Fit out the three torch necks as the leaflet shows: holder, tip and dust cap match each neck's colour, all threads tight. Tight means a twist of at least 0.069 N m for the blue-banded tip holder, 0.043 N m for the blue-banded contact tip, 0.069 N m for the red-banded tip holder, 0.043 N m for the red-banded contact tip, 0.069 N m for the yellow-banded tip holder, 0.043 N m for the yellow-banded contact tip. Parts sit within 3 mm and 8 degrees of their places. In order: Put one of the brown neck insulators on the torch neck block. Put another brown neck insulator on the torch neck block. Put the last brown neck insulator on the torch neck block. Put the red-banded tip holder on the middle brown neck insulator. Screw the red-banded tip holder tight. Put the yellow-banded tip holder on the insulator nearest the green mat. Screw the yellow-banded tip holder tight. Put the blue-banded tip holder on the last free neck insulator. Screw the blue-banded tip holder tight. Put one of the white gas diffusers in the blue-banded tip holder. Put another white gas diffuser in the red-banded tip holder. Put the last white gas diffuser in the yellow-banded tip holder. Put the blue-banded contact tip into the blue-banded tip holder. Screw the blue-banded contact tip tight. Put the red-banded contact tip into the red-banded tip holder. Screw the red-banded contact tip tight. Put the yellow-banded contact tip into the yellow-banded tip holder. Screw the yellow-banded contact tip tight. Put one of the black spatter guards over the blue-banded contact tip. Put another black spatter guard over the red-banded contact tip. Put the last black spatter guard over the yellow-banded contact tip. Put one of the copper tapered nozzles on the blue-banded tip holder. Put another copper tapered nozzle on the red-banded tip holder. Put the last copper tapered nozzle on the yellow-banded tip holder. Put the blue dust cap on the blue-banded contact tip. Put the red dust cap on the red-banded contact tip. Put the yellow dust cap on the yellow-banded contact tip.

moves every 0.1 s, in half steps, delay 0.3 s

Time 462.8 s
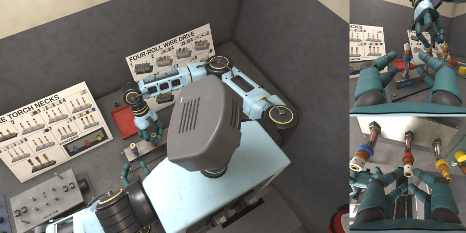C560 R478734359530590467575499566019t518484631i519519631m481509630r481491630e536678392 L458746334490478597599500511042t519529631i519470632m481471631r481529631e411705265

Ri500497500m500504500r500496500
hold
hold
R502492499m500501500r500499500
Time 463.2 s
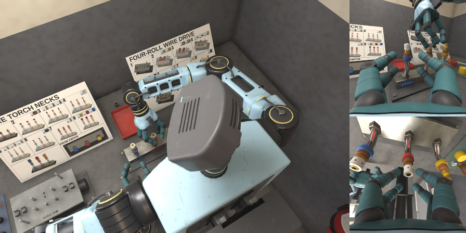C560 R478734359530590467575500566026t518479631i519522631m481519631r481481631e536678392 L458746334490478597599500511042t519529631i519470632m481471631r481529631e412705265

R504482500
R512466501
R521454504501502502500
R546452510506514504500
R575460517513526505500
